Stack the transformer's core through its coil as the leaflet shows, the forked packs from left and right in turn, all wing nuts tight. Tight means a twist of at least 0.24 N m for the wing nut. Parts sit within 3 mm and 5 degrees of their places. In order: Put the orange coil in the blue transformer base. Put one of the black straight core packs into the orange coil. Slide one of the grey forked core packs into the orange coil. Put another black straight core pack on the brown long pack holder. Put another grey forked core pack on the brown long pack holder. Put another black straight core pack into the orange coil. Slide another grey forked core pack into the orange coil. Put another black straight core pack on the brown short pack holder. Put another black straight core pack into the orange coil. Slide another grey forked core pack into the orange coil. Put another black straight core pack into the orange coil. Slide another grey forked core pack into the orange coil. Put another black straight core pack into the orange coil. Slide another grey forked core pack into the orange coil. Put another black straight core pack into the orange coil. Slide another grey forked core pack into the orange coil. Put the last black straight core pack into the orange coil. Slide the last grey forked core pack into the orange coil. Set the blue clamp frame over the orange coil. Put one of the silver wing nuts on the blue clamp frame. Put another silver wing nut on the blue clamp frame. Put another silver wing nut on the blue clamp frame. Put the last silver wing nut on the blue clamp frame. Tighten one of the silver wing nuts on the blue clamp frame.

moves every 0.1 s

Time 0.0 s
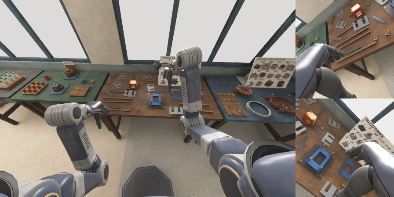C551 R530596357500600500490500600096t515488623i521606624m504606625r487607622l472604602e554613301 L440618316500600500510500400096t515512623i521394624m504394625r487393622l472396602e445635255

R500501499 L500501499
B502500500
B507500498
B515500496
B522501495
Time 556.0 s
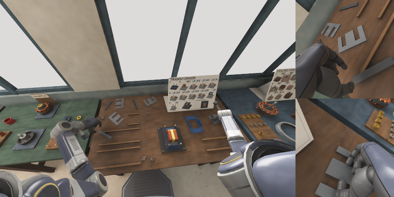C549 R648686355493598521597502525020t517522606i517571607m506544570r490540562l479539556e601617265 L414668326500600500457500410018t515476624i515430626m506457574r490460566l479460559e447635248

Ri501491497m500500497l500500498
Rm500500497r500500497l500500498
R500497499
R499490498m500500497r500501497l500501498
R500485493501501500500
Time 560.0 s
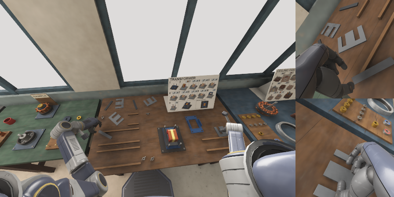C549 R648682327496597522599502512023t517521607i517573607m506544574r490540566l479539560e589626242 L414668326500600500457500410018t515476624i515430626m506457574r490460566l479460559e447635248

hold
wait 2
R500502499499501500500
R500503499
R500504499
R500504499500500499500
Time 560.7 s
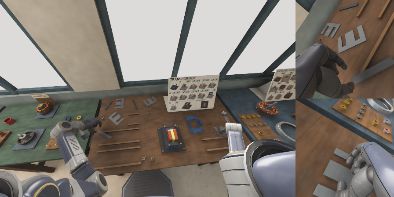C549 R649683327496598521599502511023t517521607i517573607m506544574r490540566l479539560e589626242 L414668326500600500457500410018t515476624i515430626m506457574r490460566l479460559e447635248

R499504499
R499505499
R499505499
hold
R500502499
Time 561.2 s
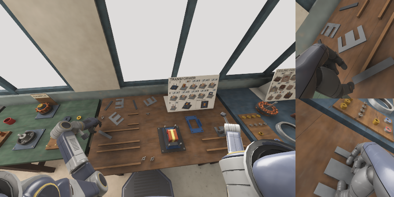C549 R648685327496598521599501511023t517521607i517573607m506544574r490540566l479539560e588626242 L414668326500600500457500410018t515476624i515430626m506457574r490460566l479460559e447635248

R501502499
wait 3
R499501499
hold
R499502499
R500502500
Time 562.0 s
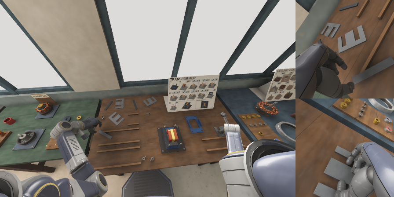C549 R649686327496598521599501511023t517521607i517573607m506544574r490540566l479539560e588626242 L414668326500600500457500410018t515476624i515430626m506457574r490460566l479460559e447635248

R500503500
hold
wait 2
Rt500505500i500495501
hold
hold
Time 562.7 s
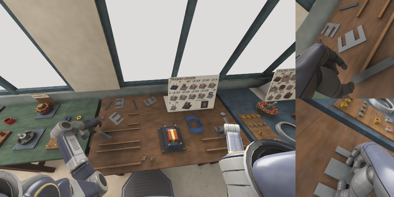C549 R649686327496598521599501511020t517522607i517570608m506544574r490540566l479539560e589626243 L414668326500600500457500410018t515476624i515430626m506457574r490460566l479460559e447635248

Rt500501499i500499499
Rt500505498i501495497m500500498r500500498l500501498
R500502499t500508497i501492496m500500497r500500497l500500497
Rt500509498m500500497
Rt501510498i502491497m500500497r500500497l501500497
Rm500500497r500500497 L500501499
